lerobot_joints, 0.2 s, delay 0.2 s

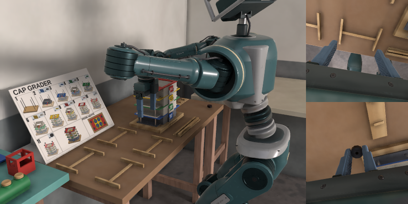R joints 88 46 -98 89 -92 80 -43, 511 -251 76, 1 0 -100, -100 6 -1, 23. L joints 111 54 -108 133 -81 81 -104, 326 183 162, 0 0 -100, -1 -100 0, 84. Torso joints 332. Base. Camera -259 1159 584, 47 -82 -32, -87 -49 0
{"right_j1.pos": 87.6, "right_j2.pos": 45.9, "right_j3.pos": -98.0, "right_j4.pos": 88.6, "right_j5.pos": -91.7, "right_j6.pos": 80.1, "right_j7.pos": -43.4, "right_grip.pos": 21, "left_j1.pos": 110.7, "left_j2.pos": 53.7, "left_j3.pos": -107.6, "left_j4.pos": 132.7, "left_j5.pos": -81.3, "left_j6.pos": 81.4, "left_j7.pos": -103.9, "left_grip.pos": 76, "t1.pos": 332.3, "forward.pos": 0.0, "left.pos": 0.0, "turn_left.pos": 0.0}

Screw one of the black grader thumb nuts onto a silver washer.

{"right_j1.pos": 97.5, "right_j2.pos": 46.0, "right_j3.pos": -93.8, "right_j4.pos": 89.0, "right_j5.pos": -85.0, "right_j6.pos": 91.9, "right_j7.pos": -70.7, "right_grip.pos": 16, "left_j1.pos": 110.5, "left_j2.pos": 53.7, "left_j3.pos": -107.7, "left_j4.pos": 132.7, "left_j5.pos": -81.7, "left_j6.pos": 81.2, "left_j7.pos": -103.8, "left_grip.pos": 76, "t1.pos": 334.3, "forward.pos": 0.0, "left.pos": 0.0, "turn_left.pos": 0.0}
